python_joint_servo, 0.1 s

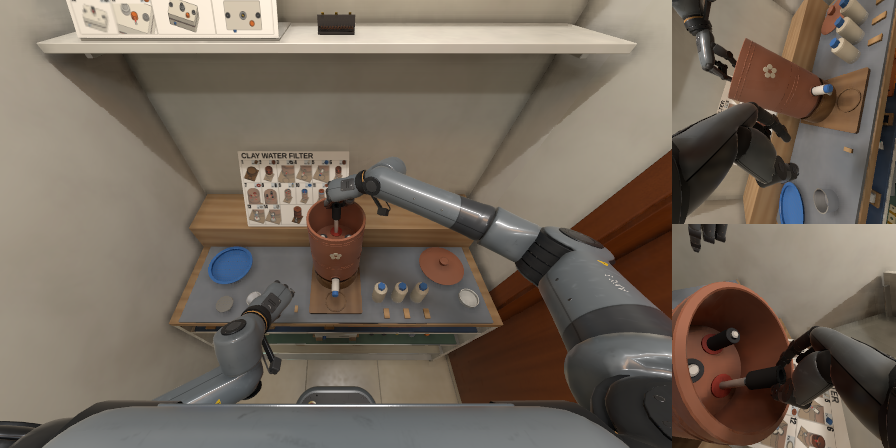R joints 53 42 -58 92 81 -40 -52, 641 0 362, 42 14 -90, -6 99 13, 13, tips 17 26 124, 25 65 125, 6 46 64, -14 43 57. L joints -17 54 -52 131 -34 -52 40, 365 165 253, 34 30 -89, -81 58 -11, 20, tips 17 -21 124, 26 -72 125, 6 -44 74, -13 -40 66. Torso joints 924. Base. Head 0 50. Camera 127 0 874, 64 0 -77, 0 -100 0
right.servo_j([0.929, 0.737, -1.014, 1.613, 1.415, -0.706, -0.909])
right.gripper.move(0.013)
right.move_thumb(0.017, 0.026, 0.124)
right.move_index(0.025, 0.065, 0.125)
right.move_middle(0.006, 0.046, 0.064)
right.move_ring(-0.014, 0.043, 0.057)
left.servo_j([-0.295, 0.949, -0.905, 2.282, -0.591, -0.906, 0.697])
left.gripper.move(0.020)
left.move_thumb(0.017, -0.021, 0.124)
left.move_index(0.026, -0.072, 0.125)
left.move_middle(0.006, -0.044, 0.074)
left.move_ring(-0.013, -0.040, 0.066)
torso.move(0.924)
base.move(0.000, 0.000, 0.000)
head.move(0.000, 0.873)

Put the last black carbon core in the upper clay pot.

right.servo_j([0.927, 0.733, -1.017, 1.607, 1.414, -0.702, -0.914])
right.gripper.move(0.000)
right.move_thumb(0.019, 0.036, 0.122)
right.move_index(0.024, 0.056, 0.122)
right.move_middle(0.006, 0.045, 0.064)
right.move_ring(-0.013, 0.043, 0.057)
left.move_ring(-0.013, -0.041, 0.066)
head.move(0.003, 0.872)
